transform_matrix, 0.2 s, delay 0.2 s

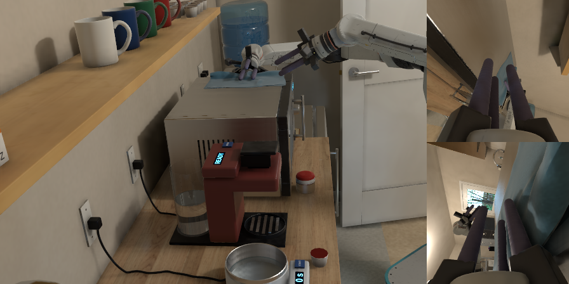R 627 -550 316, 71 71 -5, 59 -63 -51, 38. L 686 -283 392, 51 -72 -47, 27 -38 88, 30. Camera 1713 889 793, -49 -78 -38, -82 56 -10
right matrix: 0.388 0.593 0.706 0.627 -0.328 -0.627 0.707 -0.550 0.861 -0.506 -0.049 0.316; gripper: 0.038
left matrix: 0.816 0.273 0.510 0.686 0.578 -0.384 -0.720 -0.283 -0.001 0.882 -0.471 0.392; gripper: 0.030

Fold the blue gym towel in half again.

right matrix: 0.378 0.599 0.706 0.627 -0.330 -0.625 0.707 -0.550 0.865 -0.501 -0.039 0.309; gripper: 0.026
left matrix: 0.816 0.273 0.509 0.686 0.578 -0.384 -0.720 -0.283 -0.001 0.882 -0.471 0.392
